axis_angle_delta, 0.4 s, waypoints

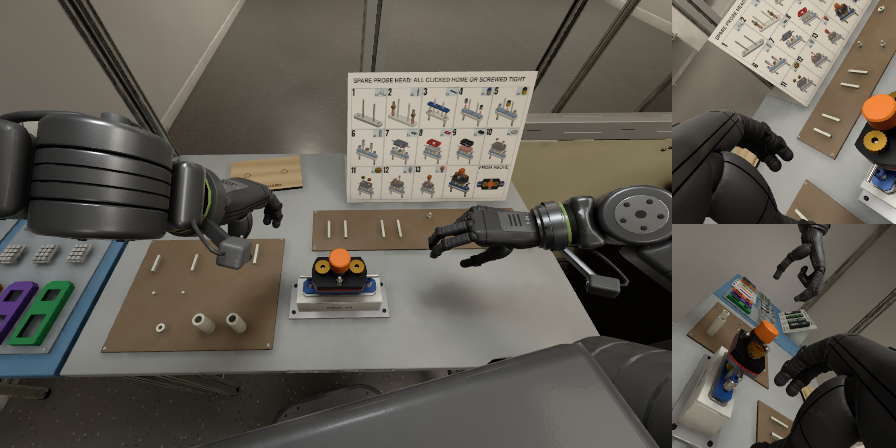R 289 -242 166, 16 39 -91, 36 83 42, 48, tips 13 9 104, 20 69 105, 5 70 105, -8 34 56, -18 32 50. L 347 38 231, -2 4 -100, -82 57 4, 50, tips 12 -8 104, 20 -71 106, 5 -71 105, -9 -34 56, -18 -33 50. Base. Head -13 53. Camera 124 -18 535, 58 -13 -80, -23 -97 0

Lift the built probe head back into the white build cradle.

done
